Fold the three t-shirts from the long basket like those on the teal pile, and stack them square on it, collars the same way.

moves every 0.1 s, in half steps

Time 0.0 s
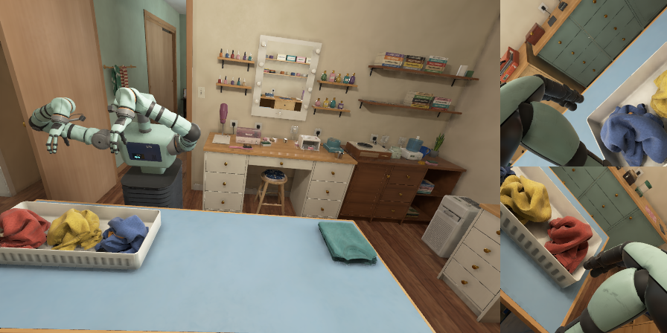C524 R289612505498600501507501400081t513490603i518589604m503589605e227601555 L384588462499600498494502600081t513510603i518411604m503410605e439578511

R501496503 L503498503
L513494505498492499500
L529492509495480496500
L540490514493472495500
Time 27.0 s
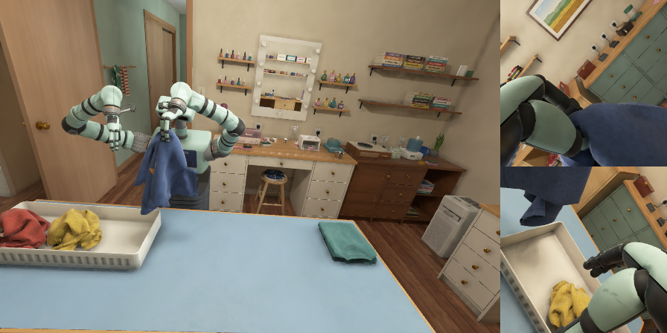C524 R372590481495600508533509406081t513490603i518589604m503590605e303585513 L442565436498593464502536593000t512469605i518458606m504457606e491566511

B514568501
B514569500
B514568500
B514567500
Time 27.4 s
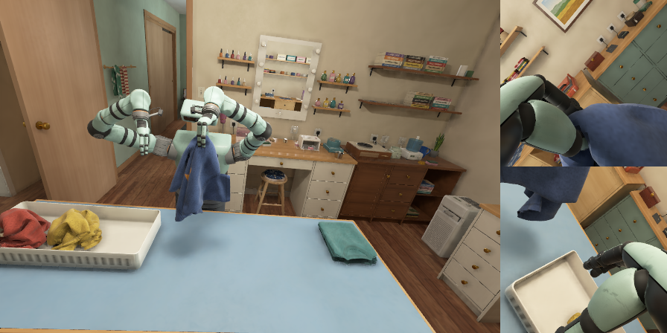C524 R404590477495600508533509406081t513490603i518589604m503590605e334585509 L473565432498593464502536593000t512469605i518458606m504457606e522566507

B514565500
B513562500
B512559500
B511555500
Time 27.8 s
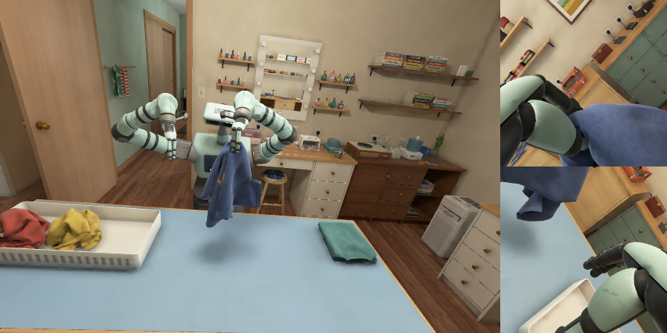C524 R431590473495600508533509406081t513490603i518589604m503590605e362585505 L501566428498593464502536593000t512469605i518458606m504457606e550566503

B511551500
B510546500
B508540500
B507533500
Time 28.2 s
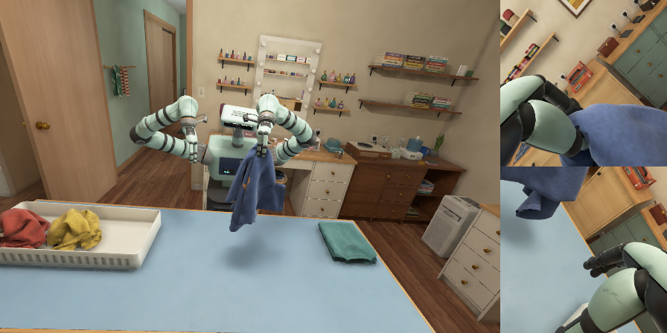C524 R452590470495600508533509406081t513490603i518589604m503590605e383585502 L521566425498593464502536593000t512469605i518458606m504457606e571566500

B506526500
B504520500
B502513500
B501506500
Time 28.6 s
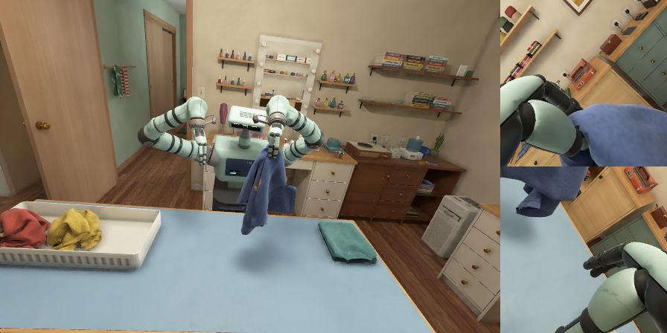C524 R459590469495600508533509406081t513490603i518589604m503590605e393585501 L529566424498593464502536593000t512469605i518458606m504457606e581566499

hold
hold
hold
hold
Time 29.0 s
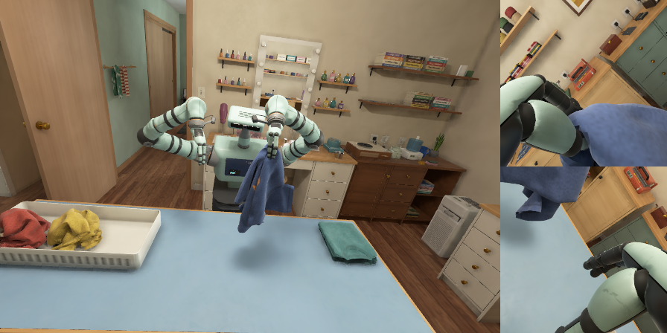C524 R458590469495600508533509406081t513490603i518589604m503590605e393585500 L528565424498593464502536593000t512469605i518458606m504457606e581566499

hold
hold
hold
hold
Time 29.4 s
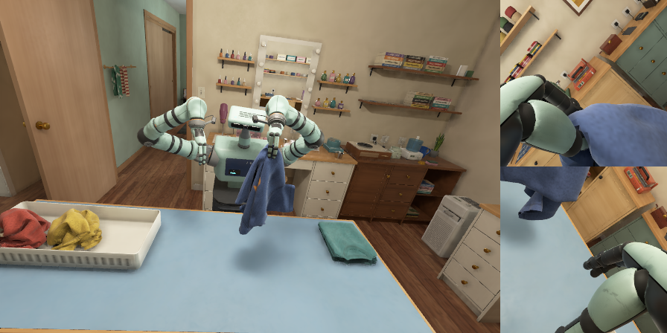C524 R459590469495600508533509406081t513490603i518589604m503590605e393585500 L528565424498593464502536593000t512469605i518458606m504457606e581566499

hold
hold
hold
hold
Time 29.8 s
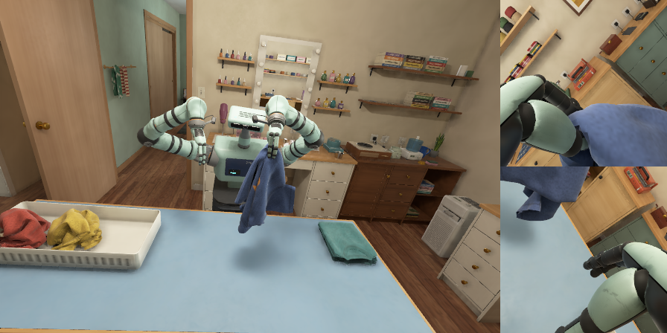C524 R459590469495600508533509406081t513490603i518589604m503590605e393585500 L528565424498593464502536593000t512469605i518458606m504457606e581566499

hold
hold
hold
hold
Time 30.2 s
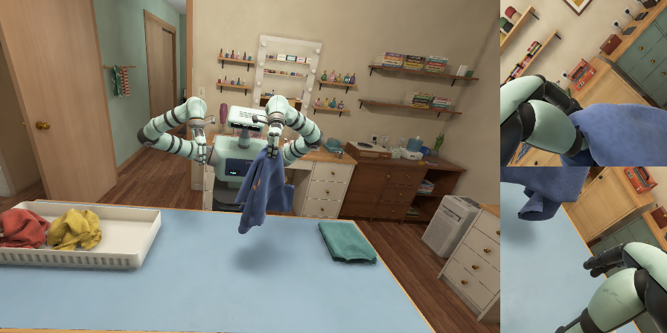C524 R459590469495600508533509406081t513490603i518589604m503590605e393585500 L528565424498593464502536593000t512469605i518458606m504457606e581566499

hold
hold
hold
hold
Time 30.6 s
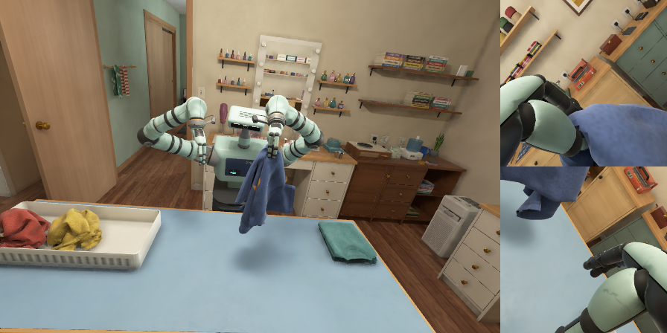C524 R459590469495600508533509406081t513490603i518589604m503590605e393585500 L528565424498593464502536593000t512469605i518458606m504457606e581566499

hold
hold
hold
hold
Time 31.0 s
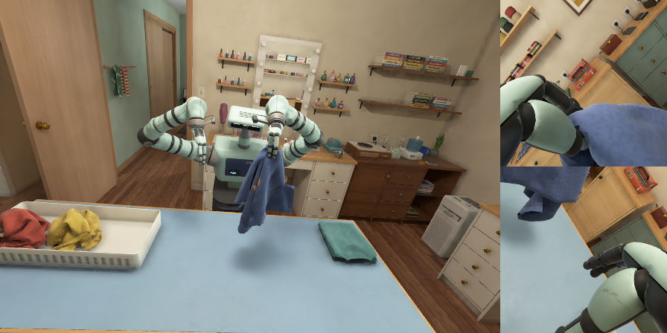C524 R459590469495600508533509406081t513490603i518589604m503590605e393585500 L528565424498593464502536593000t512469605i518458606m504457606e581566499

hold
hold
hold
hold
hold
